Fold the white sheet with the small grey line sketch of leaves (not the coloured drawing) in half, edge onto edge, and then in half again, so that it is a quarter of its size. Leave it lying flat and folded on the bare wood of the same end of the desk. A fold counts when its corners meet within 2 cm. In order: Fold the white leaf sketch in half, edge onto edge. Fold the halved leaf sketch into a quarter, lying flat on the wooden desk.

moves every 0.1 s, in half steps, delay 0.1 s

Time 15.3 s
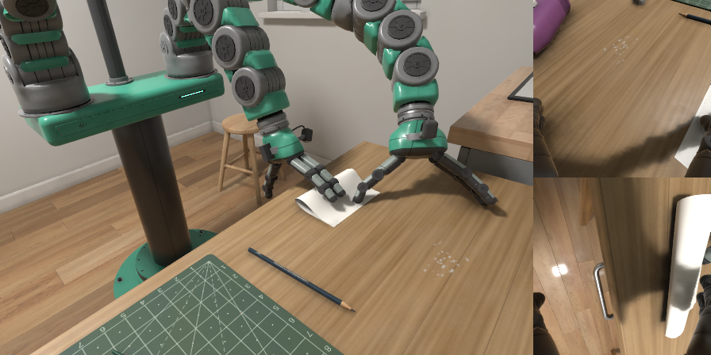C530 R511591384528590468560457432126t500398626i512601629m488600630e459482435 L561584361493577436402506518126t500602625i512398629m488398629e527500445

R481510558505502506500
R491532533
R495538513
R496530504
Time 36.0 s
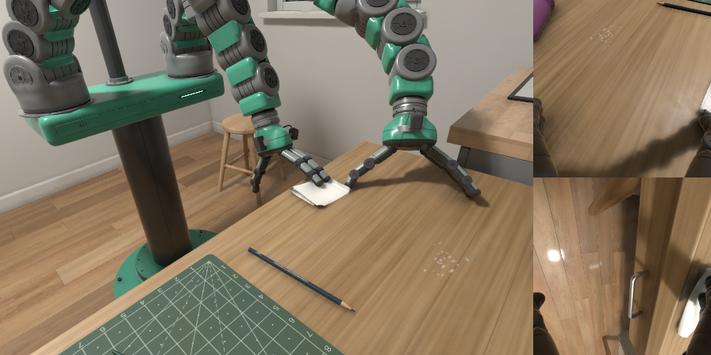C530 R506597398524589461569456443126t500398625i512603628m488602629e462478430 L559584371486577437405506529126t500602625i512398629m488398629e529498451

L502504500
Rm500503498 L506494501
R498512498 L512482503t500498502
R505512489m500503498 L518482504
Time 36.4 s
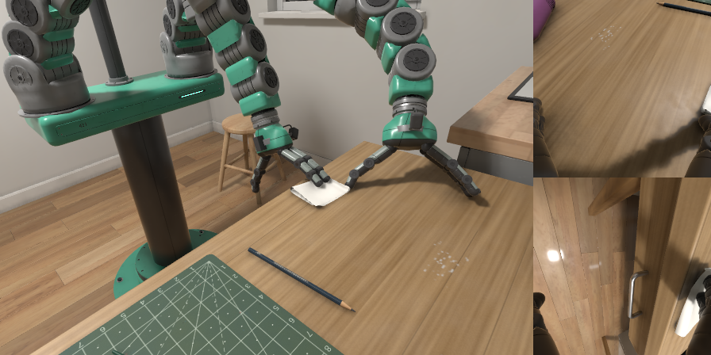C530 R506597398524589460569456443126t500398625i512602628m488601630e462478430 L559584371487577437405507529126t500601626i512398629m488398629e529497451

R514512481m500500499 L522492504500498498500t500502499
R520512474m500499501 L522498504
R518510478505502508500i500494504 L516500504500498498500
R515502493507510505500m500501499 L510500503500496498500t500501499
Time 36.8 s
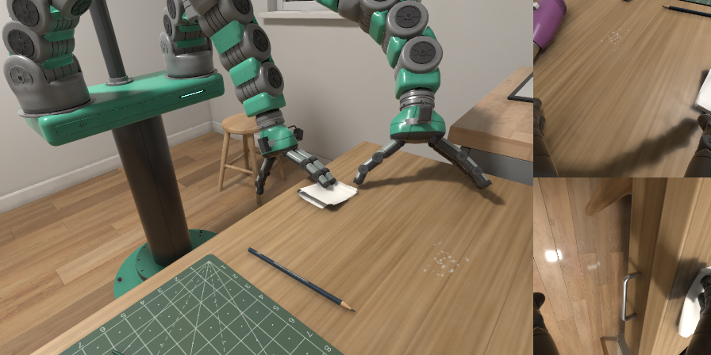C530 R509596395525588460569455443126t500398625i512600630m488601629e462479428 L564581372488577437404508528126t500601626i512398629m488398629e530497452

R511494507506518503500
R508488517506518501500i500496503 L500502500500498500500
R504484518506514501500i500499501 L498504502
R501488510504508500500i500501499 L498504502500498500500
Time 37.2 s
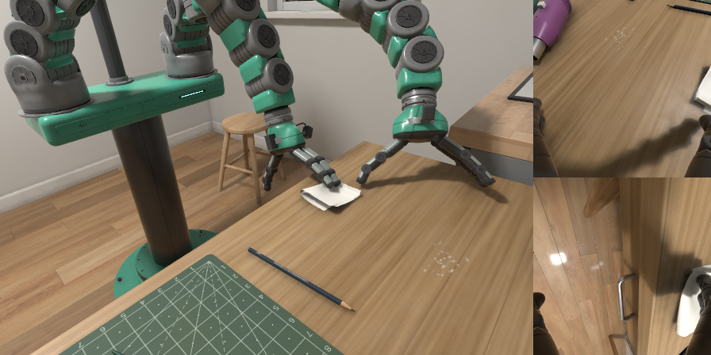C530 R512594395521590461563457435126t500398625i512597632m488601629e463479427 L565581372490577437404509526126t500602626i512398629m488398629e530497453

Ri500505497
Ri500505496
Ri500504497
hold
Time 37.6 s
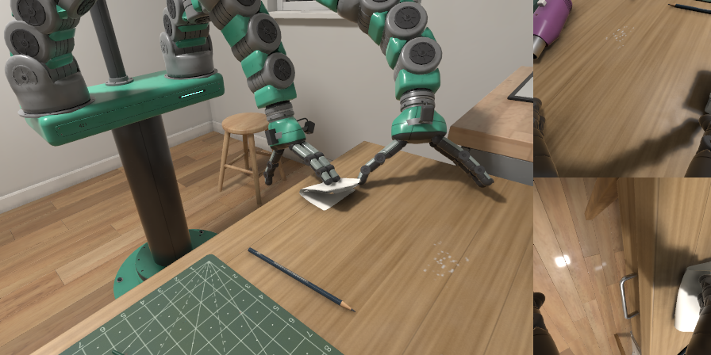C530 R512593397520590462561458432126t500398625i512600630m488601629e462478427 L565582372491577436404509525126t500602626i512398629m488398629e530497453

hold
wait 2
R500492504507502505500 L487502493
R501484508513502511500 L475504488
R499484510513502513500 L473504487
